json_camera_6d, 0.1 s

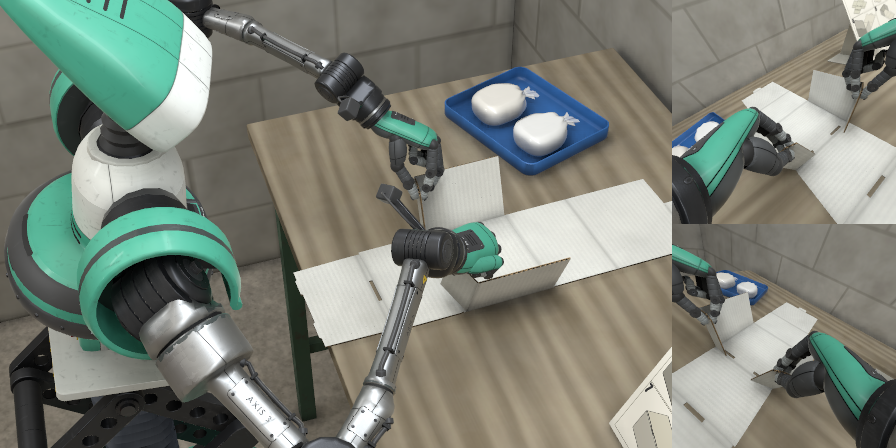R 182 62 1652, -4 46 89, 84 -47 28, 0, tips 15 40 124, 23 50 125, 6 53 124, -11 43 56, -22 41 51. L 136 -53 1789, 15 93 34, -99 11 14, 0, tips 17 -38 124, 23 -50 125, 6 -48 124, -10 -42 56, -22 -42 51. Base. Camera 1253, -5 -75 -66
{"right": {"position": [0.182, 0.062, 1.652], "rotation": [-0.545, -0.755, 0.364, 0.837, -0.468, 0.283], "gripper": 0.000, "thumb": [0.015, 0.040, 0.124], "index": [0.023, 0.050, 0.125], "middle": [0.006, 0.053, 0.124], "ring": [-0.011, 0.043, 0.056], "little": [-0.022, 0.041, 0.051]}, "left": {"position": [0.136, -0.053, 1.789], "rotation": [-0.090, 0.353, -0.931, -0.985, 0.106, 0.135], "gripper": 0.000, "thumb": [0.017, -0.038, 0.124], "index": [0.023, -0.050, 0.125], "middle": [0.006, -0.048, 0.124], "ring": [-0.010, -0.042, 0.056], "little": [-0.022, -0.042, 0.051]}, "base": [0.000, 0.000, 0.000]}

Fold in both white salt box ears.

{"right": {"position": [0.183, 0.062, 1.652], "rotation": [-0.546, -0.754, 0.365, 0.836, -0.468, 0.286], "gripper": 0.000, "thumb": [0.024, 0.078, 0.101], "index": [0.018, 0.029, 0.114], "middle": [0.004, 0.033, 0.111], "ring": [-0.011, 0.044, 0.055], "little": [-0.021, 0.041, 0.051]}, "left": {"position": [0.136, -0.053, 1.789], "rotation": [-0.088, 0.352, -0.932, -0.985, 0.108, 0.134], "gripper": 0.001, "thumb": [0.023, -0.075, 0.103], "index": [0.018, -0.032, 0.115], "middle": [0.004, -0.030, 0.111], "ring": [-0.010, -0.043, 0.056], "little": [-0.021, -0.041, 0.052]}, "base": [-0.002, 0.000, 0.000]}
